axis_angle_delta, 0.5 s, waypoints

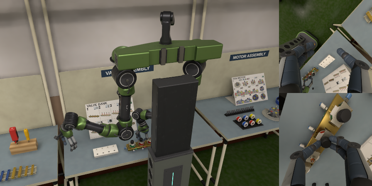R 324 42 895, 13 10 -99, 77 62 17, 19, tips 0 -19 145, 12 18 146, -12 16 147. L 123 582 1137, 0 0 -100, 82 57 0, 60, tips 0 39 145, 12 -38 146, -12 -38 147. Base. Camera -1059 483 2111, 84 -26 -48, -30 -95 0

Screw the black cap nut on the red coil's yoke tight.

right position: -0.1 0.2 0.1; rotation: 0.01 0.01 -1.00 69.4; gripper: 0.4; thumb: 0.0 1.3 -0.5; index: 0.0 -0.8 -0.3; middle: 0.0 -0.9 -0.3
left position: 0.0 0.0 0.0; gripper: 6.0; index: 0.0 0.1 0.0; middle: 0.0 0.0 0.0
base: 0.0 0.0 0.0
